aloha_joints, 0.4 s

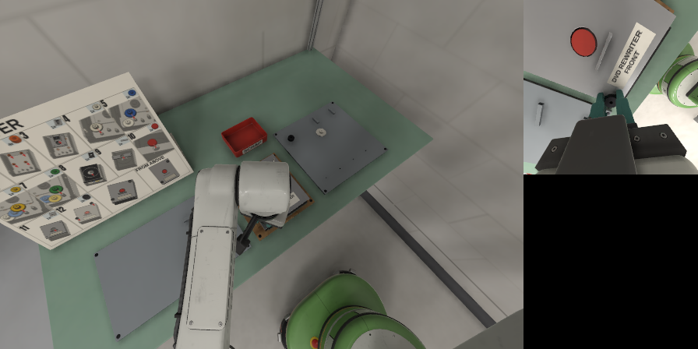R joints -96 59 105 131 -57 -99 18, 580 93 52, 0 0 -100, -81 -58 0, 21. Torso joints 509. Base. Head -34 64. Camera 493 160 541, 36 -25 -90, -57 -82 0
[-1.671, 1.026, 1.837, 2.280, -0.991, -1.736, 0.316, 0.22, 0.509, 0.000, 0.000, 0.000, -0.602, 1.119]

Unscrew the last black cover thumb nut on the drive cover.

[-1.740, 0.882, 1.780, 2.291, -0.912, -1.873, -0.172, 0.19, 0.510, 0.000, 0.000, 0.000, -0.602, 1.119]
